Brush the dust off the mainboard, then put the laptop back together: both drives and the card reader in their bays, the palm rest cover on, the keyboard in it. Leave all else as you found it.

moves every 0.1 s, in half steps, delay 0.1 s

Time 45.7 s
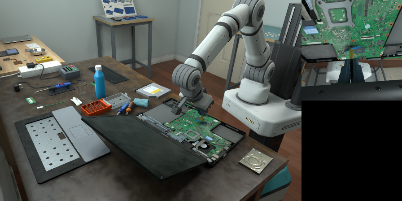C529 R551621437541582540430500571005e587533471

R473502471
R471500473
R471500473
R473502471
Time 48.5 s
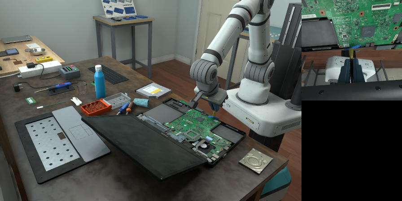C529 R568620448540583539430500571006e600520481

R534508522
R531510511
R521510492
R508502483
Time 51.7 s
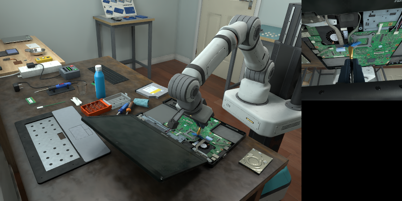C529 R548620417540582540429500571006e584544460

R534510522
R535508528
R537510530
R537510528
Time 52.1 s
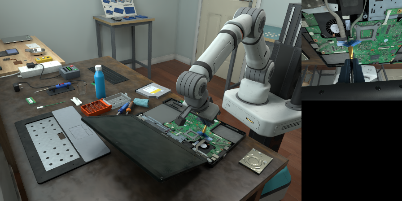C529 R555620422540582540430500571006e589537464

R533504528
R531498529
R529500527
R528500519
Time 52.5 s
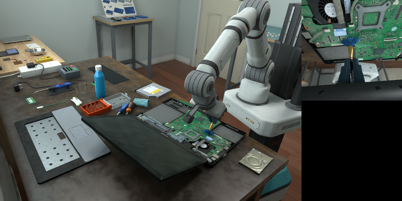C529 R562621428541582540430500571005e593531468

R527498509
R521498496
R510500485
R496500477
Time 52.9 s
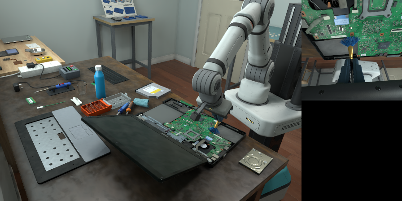C529 R567621429541582540430500571005e595530468

R487500472
R477500471
R471500471
R469500471
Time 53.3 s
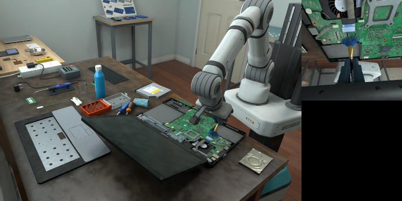C529 R563620423541582541429500571005e592534464

R471506469
R483506472
R493506475
R504508478
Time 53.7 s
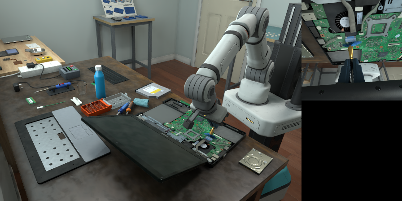C529 R559620417542581542430500571006e589540460

R514508485
R526508503
R531508515
R533508526
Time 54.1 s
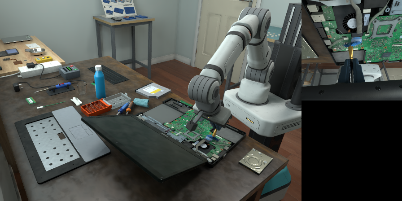C529 R562620416540582540430500571006e592537461

R531504529
R531504529
R531504525
R530504517
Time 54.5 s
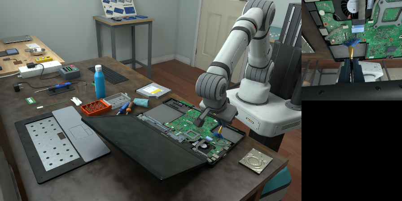C529 R569621422541582540430500571006e596531465

R525500509
R515500494
R504498480
R493500475
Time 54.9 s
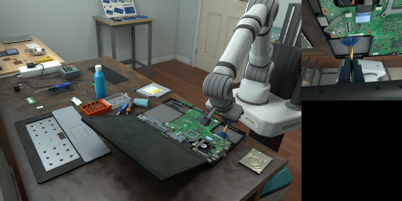C529 R573621422541582540430500571006e598531465

R485500474
R475502473
R471500471
R469500469
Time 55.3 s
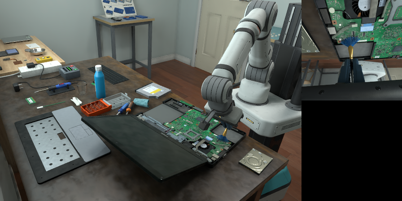C529 R569620416541582541430500571006e595536461

R469504467
R469502469
R471506469
R473504467
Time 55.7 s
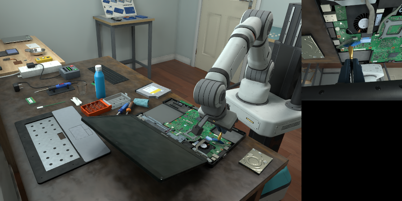C529 R563620410542581542429500571006e590543455

R474504465
R475502467
R478504465
R489502473
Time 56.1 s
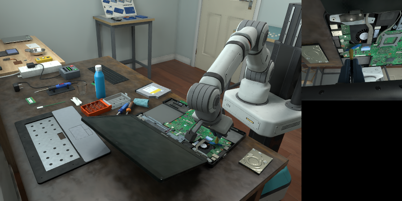C529 R557620402541582540430500571006e587552451

R500500480
R511500491
R520500502
R527500513
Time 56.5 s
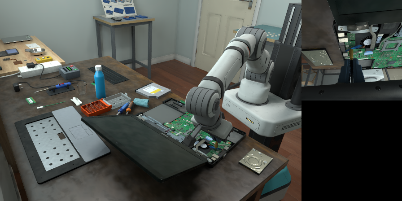C529 R558621399541582540430500571006e588552450

R530500521
R529498527
R533502532
R537508532
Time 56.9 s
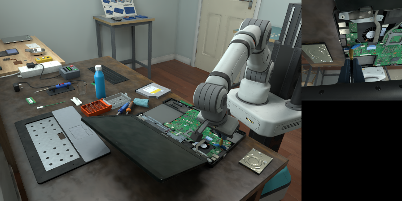C529 R563619404540583540430500571006e592544454

R535510530
R529502531
R527502531
R529502531
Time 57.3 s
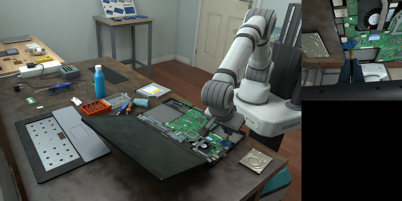C529 R570620410540583539430500571006e596537459

R531500529
R529496527
R525490525
R518484522
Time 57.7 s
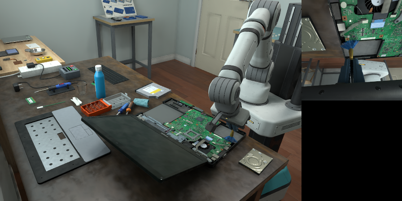C529 R577620416541582540430500571006e600531463

R512478517
R507472511
R505472507
R504478504
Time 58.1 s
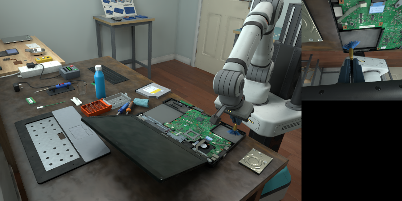C529 R579615420541582540430500571006e602527467

R502486502
hold
R500498500
hold
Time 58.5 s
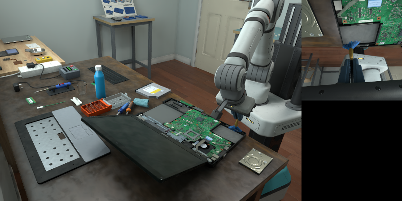C529 R579613420541582540430500571006e603527467

hold
R498500498498496500500
R496500496496492500500
R491502493496486500500
R485502492494480501500
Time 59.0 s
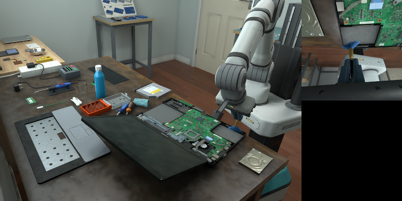C529 R578613419539583541425502567006e603527467

R483504490490474501500
R481502490488470501500
R479504488488468501500
R479504488490468501500
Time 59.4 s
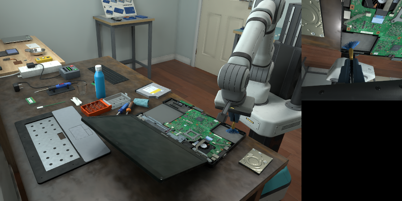C529 R574614417529586541413506549006e603528465

R479502488490468501500
R477502487488468501500
R477502487488470501500
R479502486488470501500
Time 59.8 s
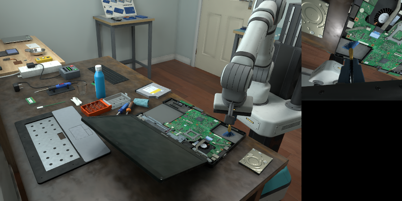C529 R569614414520590540404509526006e603528465

R479502486488468501500
R479502488488468501500
R479504486488468501500
R479504486490468501500
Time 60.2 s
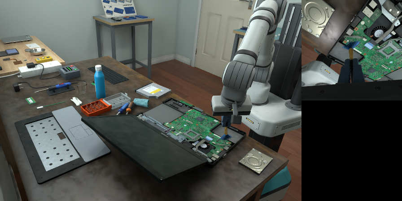C529 R565615411510593535401510502006e604528465

R479504486490470501500
R479504486488470501500
R479502486488468501500
R479502486488468501500
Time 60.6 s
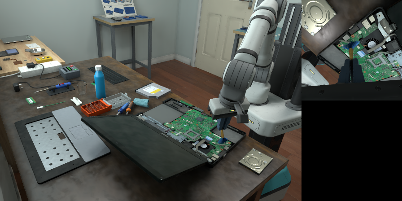C529 R560616408502596529403509477006e604527465

R479502486488470501500
R479502486488470501500
R480502484488468501500
R482502482488468501500
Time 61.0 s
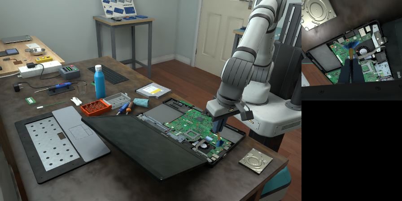C529 R556617404497598520411506454006e604526467

R482500482490470501500
R482502484490470501500
R483506486490472499500
R487510489490478499500
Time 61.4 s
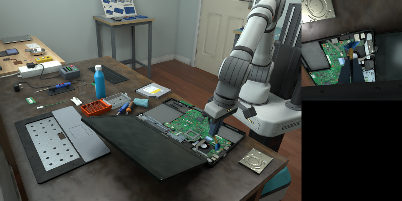C529 R552617401493599511424502435006e603526467

R489514493494486501500
R490516495496492502500
R492518499498496500500
R491518505
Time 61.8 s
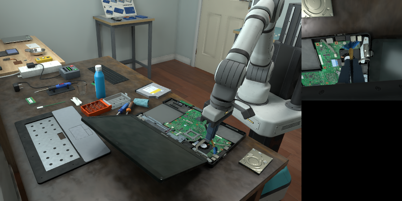C529 R550621400492599507429499430006e602527467

R489514513
R484510518
R478504522
R475502525
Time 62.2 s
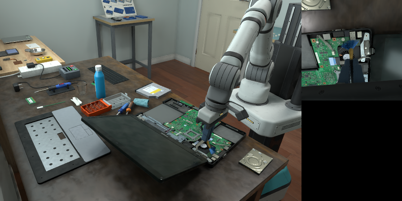C529 R546623403492599507429500430006e600527468

R475500529
R477500530
R477498530
R479498530
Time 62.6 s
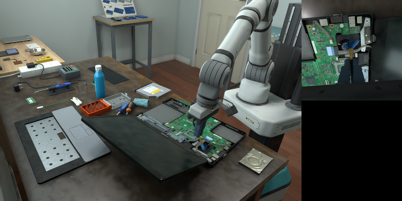C529 R541623409493599507429500430006e598526471

R479498530
R479500528
R477502526
R477502528
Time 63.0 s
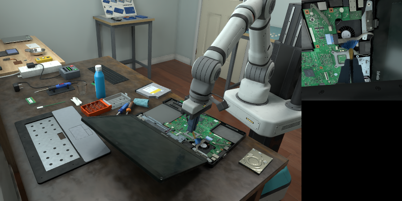C529 R536623416493599507429500430006e597525474

R477500528
R475500527
R475500525
R475500525
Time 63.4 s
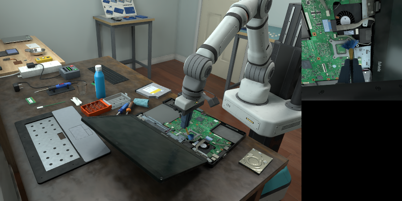C529 R531623421493599507429500430006e595525477

R475498525
R473498525
R473500525
R473502525
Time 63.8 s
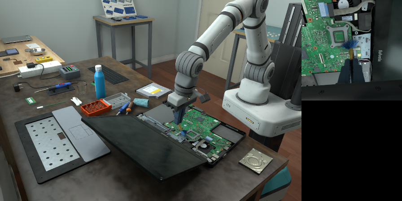C529 R525623427493599507429500430006e592525479

R473500525
R475498525
R475498525
R475500525
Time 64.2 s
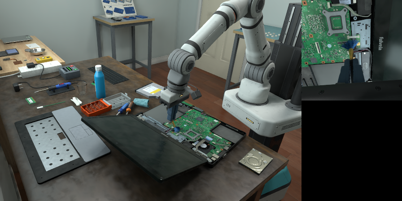C529 R520623432493599507429500430006e590525481

R475500527
R477500528
R477500526
R475500525
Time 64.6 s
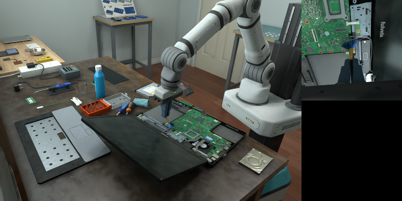C529 R514623438493599507429500430006e587526483

R477500526
R479498526
R482492522
R486486519
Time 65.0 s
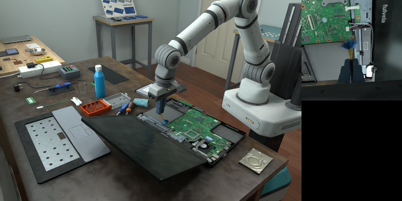C529 R510622444493599507429500430006e585526486

R493478513
R499476508
R502480504
R502488502
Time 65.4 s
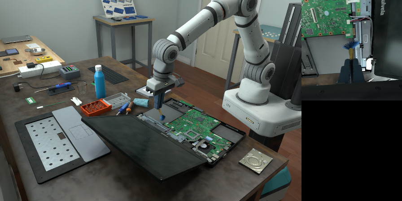C529 R509618446492599507429499430006e586525487

R502492502
hold
hold
hold
R507500493
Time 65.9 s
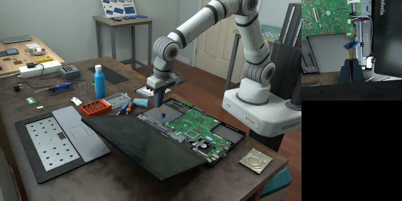C529 R509617446492599507429500430006e587524488

R514498485
R527498473
R540498464
R549496455
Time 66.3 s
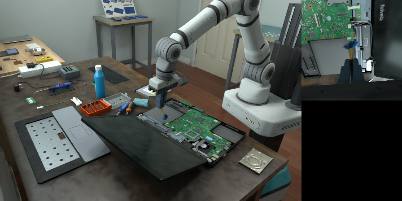C529 R513617442492599507429500430006e590523486

R556494448
R560494444
R562492444
R562490446
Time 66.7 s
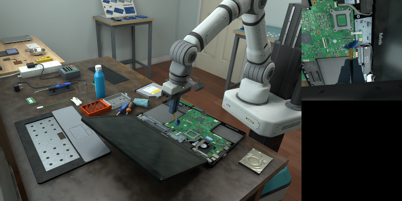C529 R525616430492599507429499430006e596522482

R560492448500498498500
R553492453
R542492460
R531494471
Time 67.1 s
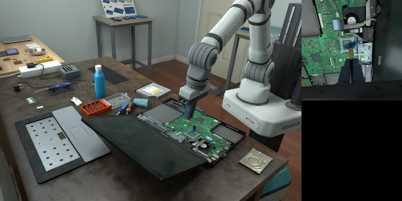C529 R538614420493599508429500429006e601521479

R520496482
R509498491
hold
R500500500
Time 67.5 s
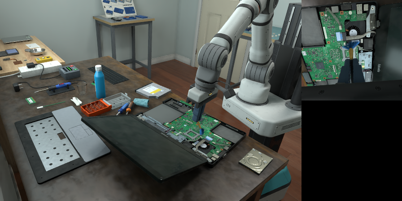C529 R541613416493599507429500429006e602521478

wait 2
R505500494
R511504489
R520506480
R527506473
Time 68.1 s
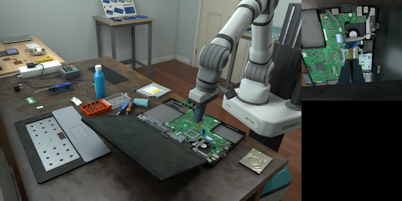C529 R543614414493599507429500429006e602521476

R536508468
R540510464
R540508466
R533508471
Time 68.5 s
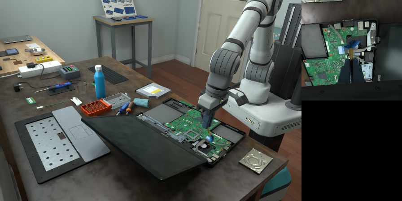C529 R551616407493599508429500429006e605522473

R522506480
R514504485
hold
hold
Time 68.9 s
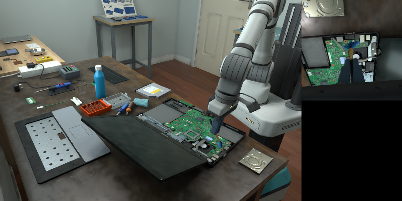C529 R555617403493599507429500429006e606523471

hold
R500502500
R498506500
R498512502
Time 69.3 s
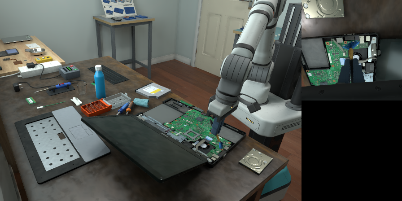C529 R555618403493599507429500429006e606523471

R496516502
R492520503
R489520505
R487516511
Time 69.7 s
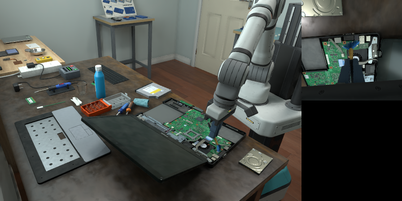C529 R553622404493599507429500429006e604524470

R482510514
R478506520
R475502524
R473500525
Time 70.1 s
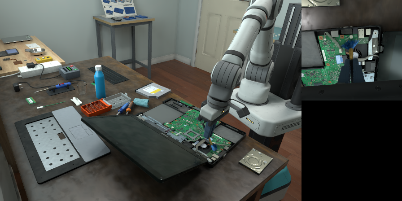C529 R549623408493600507429500429006e602524471

R473500523
R473500525
R473500525
R473500527
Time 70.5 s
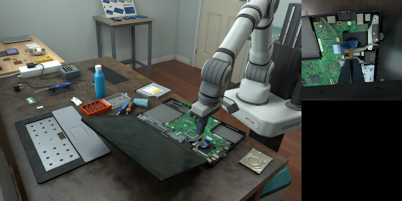C529 R543623413493599507429500429006e600524474

R475500525
R475500525
R473500525
R473502523
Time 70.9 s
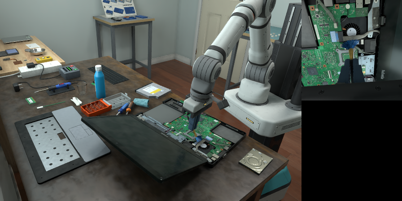C529 R537623419493599507429500429006e598524476

R473502523
R473502525
R473500525
R473500525
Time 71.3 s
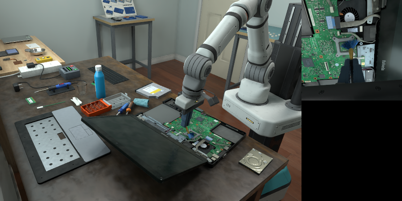C529 R531624424493599507429500429006e595524478

R475500525
R475500525
R475500524
R473500525
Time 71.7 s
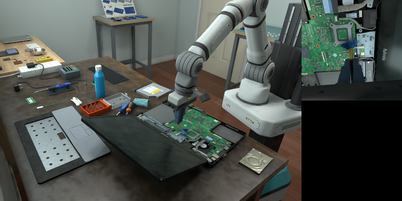C529 R526624429493599507429500429006e593524480

R473500527
R473500527
R475500525
R475500525
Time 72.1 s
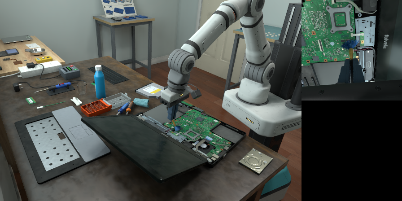C529 R520624435493599507429500429006e590525482

R475500527
R475500527
R475498527
R475498525
